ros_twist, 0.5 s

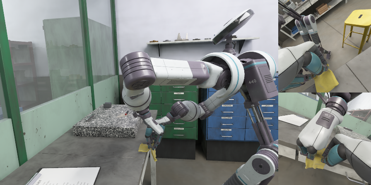R 345 393 873, -1 29 -96, 76 63 18, 0, tips 22 49 153, 26 69 155, 9 56 78. L 300 444 874, 12 17 -98, 76 62 21, 0, tips 22 -47 153, 25 -67 154, 9 -56 79. Camera -533 1104 1401, 80 -56 -19, -58 -81 -4

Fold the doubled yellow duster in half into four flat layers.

right_twist: {linear: {x: 0.054, y: 0.056, z: 0.000}, angular: {x: -0.15, y: 0.14, z: 0.09}}
right_gripper: {position: 0.001}
right_thumb: {thumb_x: 0.000, thumb_y: 0.000, thumb_z: 0.000}
right_index: {index_x: 0.000, index_y: 0.000, index_z: 0.000}
right_middle: {middle_x: 0.000, middle_y: 0.000, middle_z: 0.000}
left_twist: {linear: {x: 0.051, y: 0.052, z: -0.001}, angular: {x: -0.15, y: 0.14, z: 0.09}}
left_gripper: {position: 0.000}
left_thumb: {thumb_x: 0.000, thumb_y: 0.000, thumb_z: 0.000}
left_index: {index_x: 0.000, index_y: 0.000, index_z: 0.000}
left_middle: {middle_x: 0.000, middle_y: 0.000, middle_z: 0.000}
